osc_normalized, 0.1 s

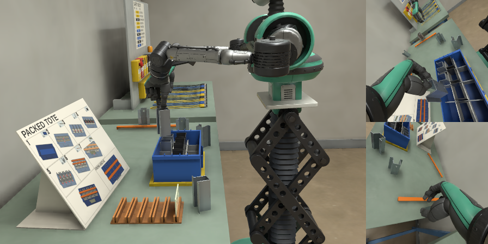R 481 -343 177, 0 0 -100, 50 87 0, 24, tips 15 27 124, 23 66 125, 6 67 125, -10 40 66, -21 40 59. L 435 278 226, 2 -2 -100, -28 96 -2, 0, tips 15 -40 123, 23 -52 125, 6 -51 125, -10 -42 56, -22 -42 51. Base. Camera 278 1549 507, 7 -97 -25, -100 -6 -4

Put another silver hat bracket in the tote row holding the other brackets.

[0.000, 0.000, 0.000, 0.000, 0.000, 0.000, 0.50, 0.000, 0.000, 0.000, 0.000, 0.000, 0.000, 0.000, 0.000, 0.000, 0.000, 0.000, 0.000, 0.000, 0.000, 0.000, -0.010, 0.125, -0.021, -0.005, -0.002, -0.147, 0.99, 0.000, 0.000, 0.000, 0.000, 0.000, 0.000, 0.000, 0.000, 0.000, 0.000, 0.000, 0.000, 0.000, 0.000, 0.000, 0.000, 0.000, 0.000]
